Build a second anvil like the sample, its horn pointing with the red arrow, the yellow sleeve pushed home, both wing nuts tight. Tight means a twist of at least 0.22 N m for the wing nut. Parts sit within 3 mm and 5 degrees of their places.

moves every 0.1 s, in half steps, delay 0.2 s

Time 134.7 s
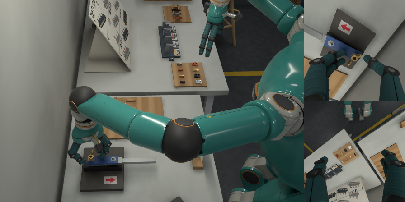C544 R557680517500600500453500412126t500425646i512574647m488574647e585651579 L459722423500600500418500443045t500532645i512469646m488470647e519650379

L498500499500394500500
L498498499500396500500e501492504
L500500500500396500500
L500500500500394500500
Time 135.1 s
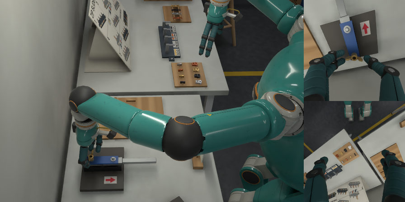C544 R557680517500600500453500412126t500425646i512574647m488574647e585651579 L459721423500600500495500400045t500532645i512469646m488470647e519648380

L500500500500402500500
L500500500500440500500
L500500500500480500500
hold
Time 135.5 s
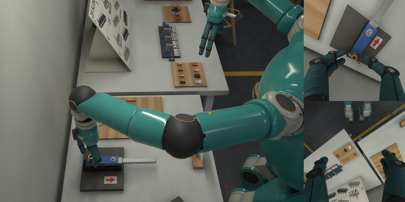C544 R557680517500600500453500412126t500425646i512574647m488574647e585651579 L459721423500600500555500417045t500532645i512469646m488470647e519648380

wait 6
Lt500495500i500505500m500505500
L500502500
Lt500495500m500505500
Lt500495500i500504500m500505500
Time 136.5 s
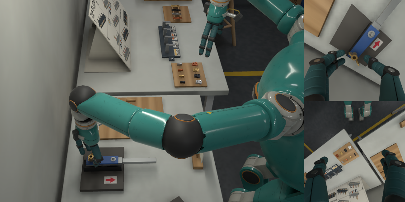C544 R557680517500600500453500412126t500425646i512574647m488574647e585651579 L459721423500600500558500419040t500529645i512471646m488472647e519648380

Lt500495500i500504500m500505500
Lt500495500i500504500m500505500
Lt500495500i500504500m500505500
Lt500495500i500504500m500505500
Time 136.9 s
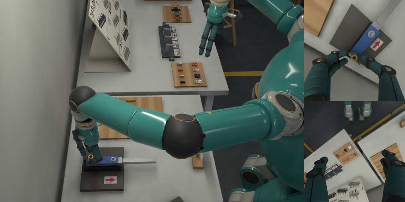C544 R557680517500600500453500412126t500425646i512574647m488574647e585651579 L459722423500600500558500419029t500523645i512476646m488478647e519648380

Lt500495500i500504500m500505500
Lt500495500i500504500m500505500
Lt500495500i500504500m500505500
Lt500498500i500499500m500505500
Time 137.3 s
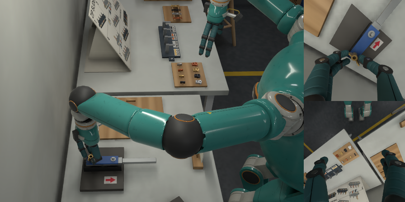C544 R557680517500600500453500412126t500425646i512574647m488574647e585651579 L459722423500600500558500419017t500517645i512481646m488484647e519648380

Lt500501500i500499500m500505500
Lm500505500
Lm500506500
Lm500506500
